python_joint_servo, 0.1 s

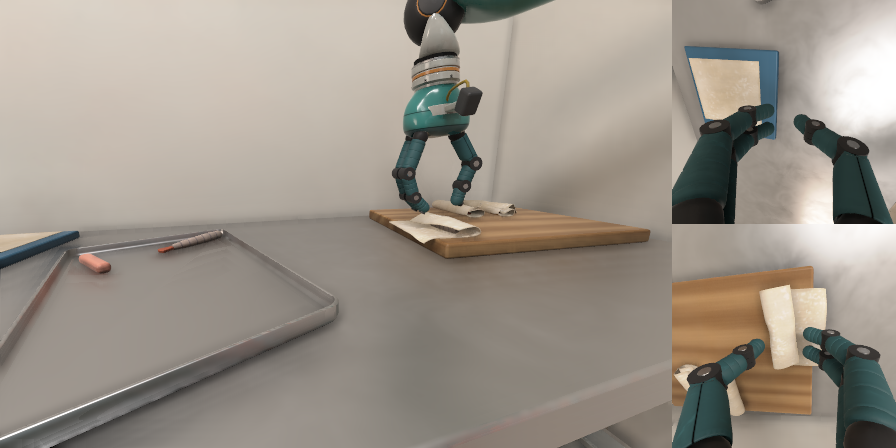R joints 133 80 -103 105 104 -84 -34, 502 -288 915, -1 -12 -99, 13 99 -12, 42, tips 0 -30 145, 12 29 147, -12 29 147. L joints 116 92 -79 113 97 -81 48, 507 308 936, 19 0 -98, -98 1 -19, 21, tips 0 20 145, 12 -19 146, -12 -18 147. Torso joints 381. Base. Head -18 12. Camera 184 -29 958, 93 -30 -21, -31 -95 0
right.servo_j([2.319, 1.397, -1.801, 1.841, 1.820, -1.461, -0.587])
right.gripper.move(0.042)
right.move_thumb(0.000, -0.030, 0.145)
right.move_index(0.012, 0.029, 0.147)
right.move_middle(-0.012, 0.029, 0.147)
left.servo_j([2.017, 1.607, -1.378, 1.979, 1.691, -1.415, 0.830])
left.gripper.move(0.021)
left.move_thumb(0.000, 0.020, 0.145)
left.move_index(0.012, -0.019, 0.146)
left.move_middle(-0.012, -0.018, 0.147)
torso.move(0.381)
base.move(0.000, 0.000, 0.000)
head.move(-0.313, 0.209)

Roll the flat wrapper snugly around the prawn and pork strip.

right.servo_j([2.321, 1.377, -1.804, 1.833, 1.816, -1.477, -0.576])
right.gripper.move(0.033)
right.move_thumb(0.000, -0.023, 0.145)
right.move_index(0.012, 0.022, 0.147)
right.move_middle(-0.012, 0.021, 0.147)
left.gripper.move(0.022)
left.move_middle(-0.012, -0.018, 0.146)
